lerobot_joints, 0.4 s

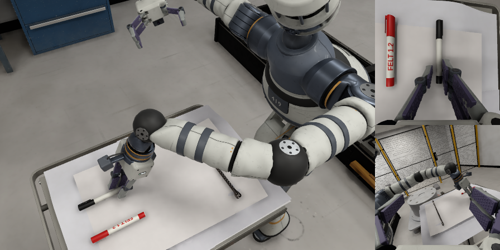R joints 149 95 76 120 -13 -52 135, 361 -204 1047, 28 96 -7, 91 -29 -31, 120. L joints 123 14 88 67 83 73 57, 607 30 815, 37 -14 -92, 0 -99 16, 19. Torso joints 354. Camera 672 487 1512, -33 -59 -74, -87 50 -1
{"right_j1.pos": 149.3, "right_j2.pos": 94.7, "right_j3.pos": 76.3, "right_j4.pos": 119.6, "right_j5.pos": -13.2, "right_j6.pos": -51.7, "right_j7.pos": 135.3, "right_grip.pos": 100, "left_j1.pos": 122.6, "left_j2.pos": 13.8, "left_j3.pos": 88.3, "left_j4.pos": 67.2, "left_j5.pos": 83.0, "left_j6.pos": 72.6, "left_j7.pos": 57.2, "left_grip.pos": 16, "t1.pos": 354.2}

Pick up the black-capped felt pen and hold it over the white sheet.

{"right_j1.pos": 149.3, "right_j2.pos": 94.7, "right_j3.pos": 76.3, "right_j4.pos": 119.6, "right_j5.pos": -13.2, "right_j6.pos": -51.7, "right_j7.pos": 135.3, "right_grip.pos": 100, "left_j1.pos": 122.6, "left_j2.pos": 13.7, "left_j3.pos": 88.4, "left_j4.pos": 66.9, "left_j5.pos": 83.3, "left_j6.pos": 72.6, "left_j7.pos": 56.3, "left_grip.pos": 8, "t1.pos": 354.2}
